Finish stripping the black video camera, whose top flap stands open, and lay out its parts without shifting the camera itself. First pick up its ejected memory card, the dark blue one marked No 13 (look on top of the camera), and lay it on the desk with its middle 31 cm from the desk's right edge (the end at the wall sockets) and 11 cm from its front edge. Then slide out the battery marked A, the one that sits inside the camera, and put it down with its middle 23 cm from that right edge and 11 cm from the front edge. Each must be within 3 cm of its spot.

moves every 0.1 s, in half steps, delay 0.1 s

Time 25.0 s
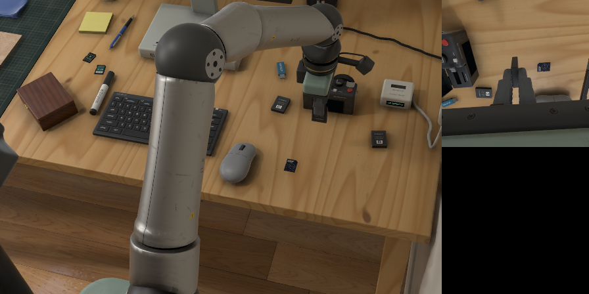C551 R524770487501600500473500404008e471668426

R507524449
R507528452
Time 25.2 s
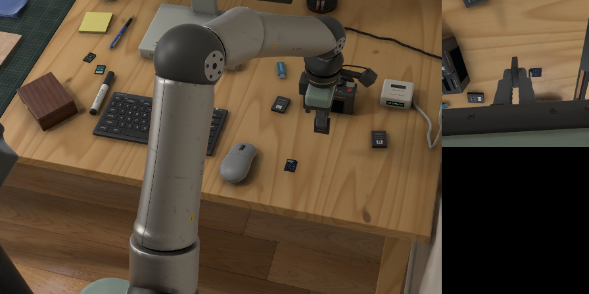C551 R525772481501600500473500404008e472666423

R507530458
R507536466
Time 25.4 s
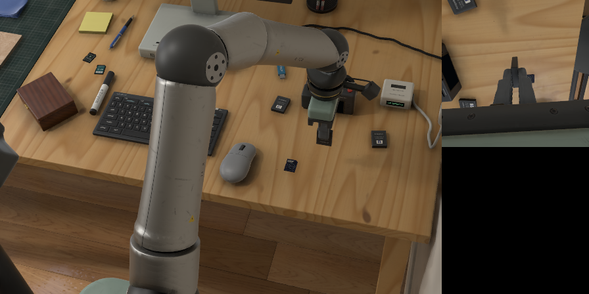C551 R526776476501600500473500404008e472665421

R505540476
R505538485
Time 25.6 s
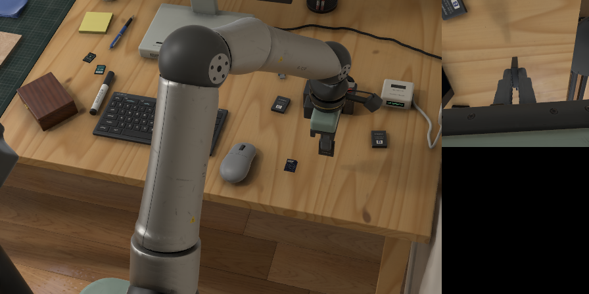C551 R526780473500600499473500404008e474665421

R503536489
R502534496
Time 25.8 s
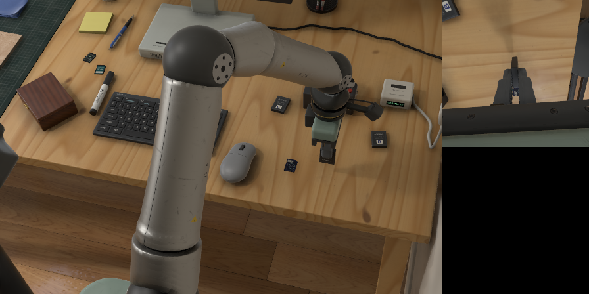C551 R527784471501600499473499404008e475666422

R499528499
R499522499
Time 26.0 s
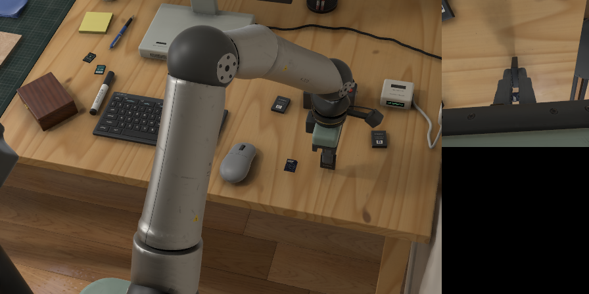C551 R527788471500600499473499404008e476668424

R500514500
R501508501
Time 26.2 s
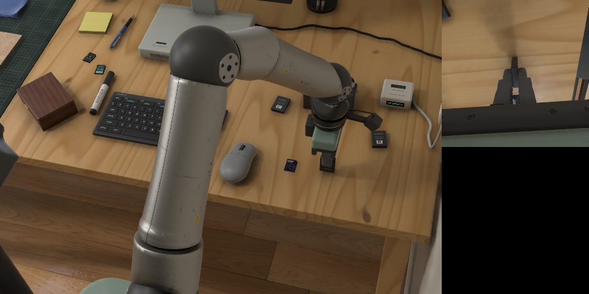C551 R527790471500600499473499404008e477669425

R500504500
hold
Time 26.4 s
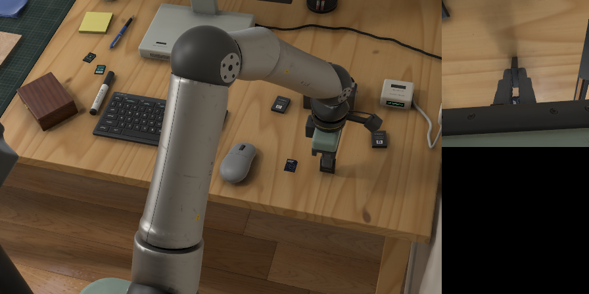C551 R527791471501600499473499404008e477669425

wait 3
R500502500
hold
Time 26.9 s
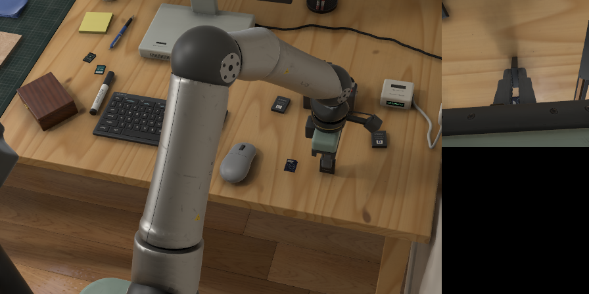C551 R527791471501600499473500404008e477669425

R500502500
hold
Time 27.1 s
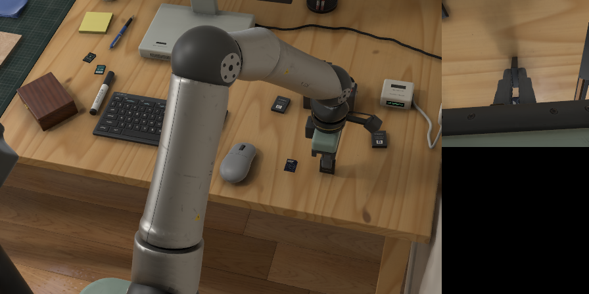C551 R527791471501600499473500404008e477669425

hold
R500502500501500501517
hold
R500502500500500500500
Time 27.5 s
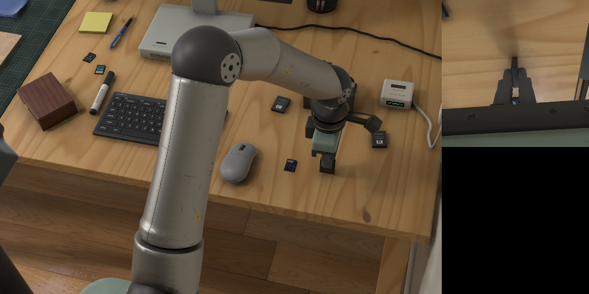C551 R527791471500600500473500404016e477669425

hold
R500496500500500500510
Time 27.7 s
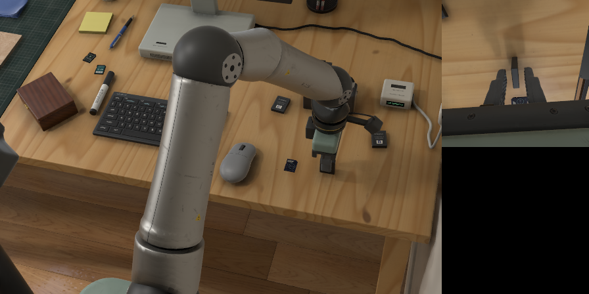C551 R527791471500600500473500404025e477669425

R500490500
R500480500500500500515
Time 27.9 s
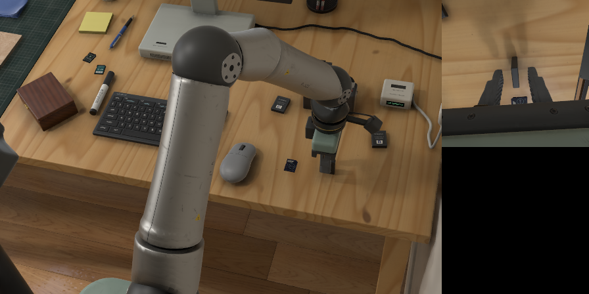C551 R527791471500600500473500404035e477669425

R501468499
R500458497500500500515
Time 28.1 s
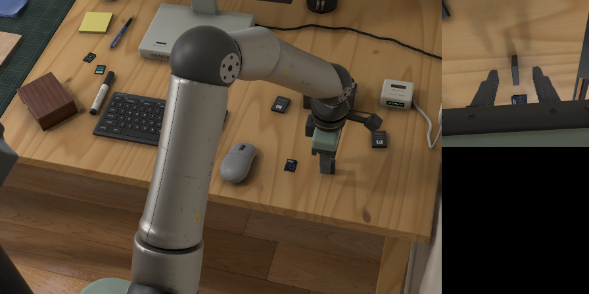C551 R527789471500600500473500404050e477668424

R499452496
R496446493500500500515
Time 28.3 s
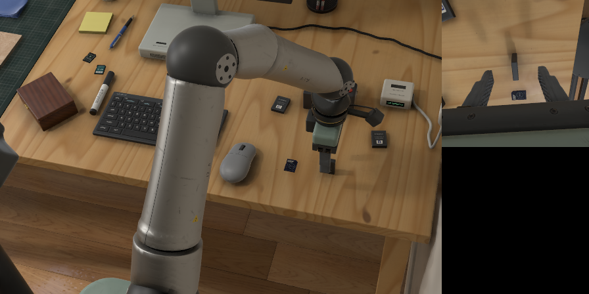C551 R527784470500600500473500404065e475666422

R496440490
R498438486500500500515
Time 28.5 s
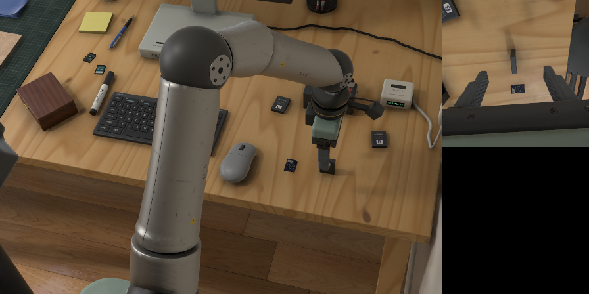C551 R527778470500600500473500404080e474664419

R496438484
R494442481499500501515
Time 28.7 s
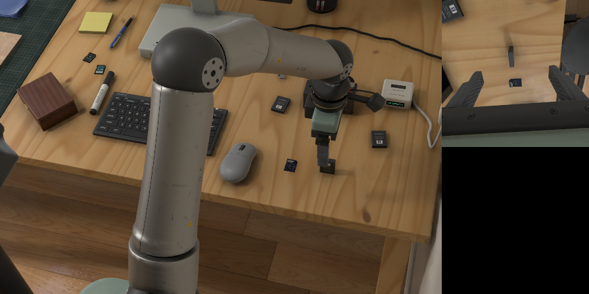C551 R526771468500600500473500404095e472660414

R494446479
R494454479
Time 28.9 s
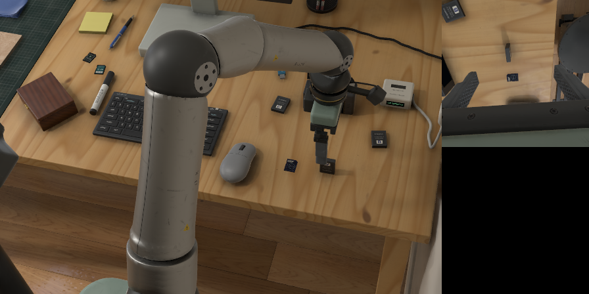C551 R526765466500600500473500404110e470658410

R492460480
R495470483
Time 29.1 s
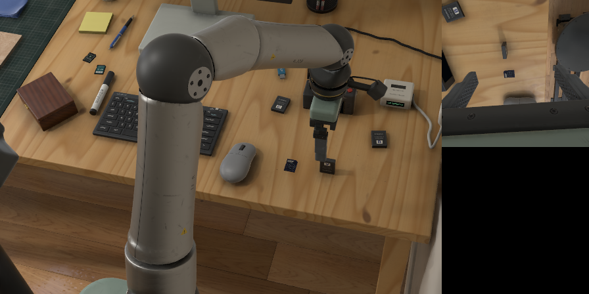C551 R525759464500600500473500404110e468655406

R498480489
R499490496
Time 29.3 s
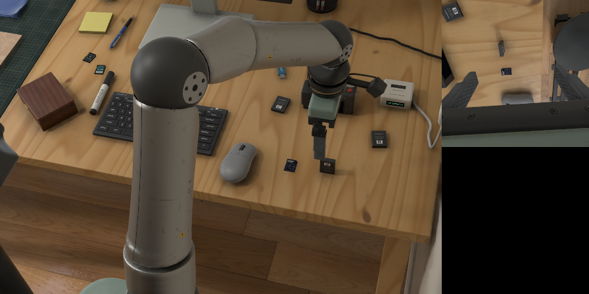C551 R524756462500600500473500404110e467654403

R499496499
hold
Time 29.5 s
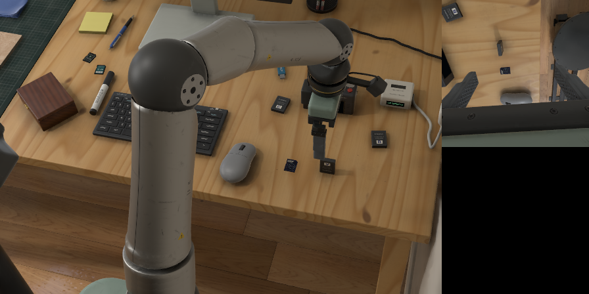C551 R524754461500600500473500404110e467654402

hold
hold
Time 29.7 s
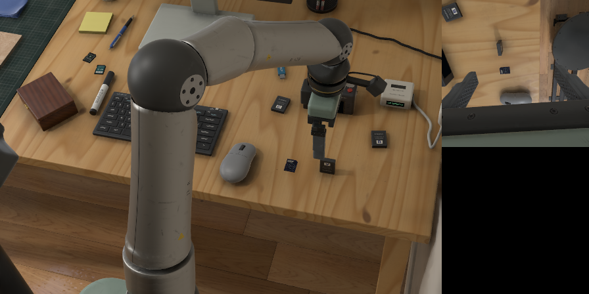C551 R524754461500600500473500404110e467653402

hold
hold
